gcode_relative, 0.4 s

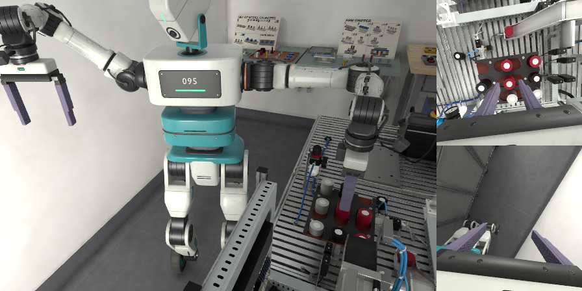R 386 -356 363, 0 0 -100, 0 -100 0, 128. L 428 463 165, 0 1 -100, 95 -32 0, 53. Base. Camera 1064 218 716, -84 -12 -52, -12 99 -4

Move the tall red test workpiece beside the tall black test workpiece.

T2 G91 G1 X1.3 Y0.4 Z-14.5
